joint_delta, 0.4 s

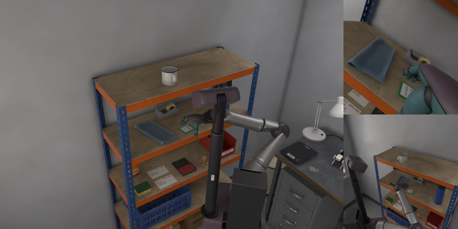R joints 28 67 125 117 -86 66 51, 334 333 399, 3 29 -96, 56 79 26, 96, tips 15 -12 123, 21 106 124, 4 106 125, -13 106 122, -28 104 102. Torso joints 686. Camera -1062 102 1429, 81 19 -55, 23 -97 0

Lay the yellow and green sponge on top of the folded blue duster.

R524473548564525521599489t500509502i500490502m500489500r500491500l500493504
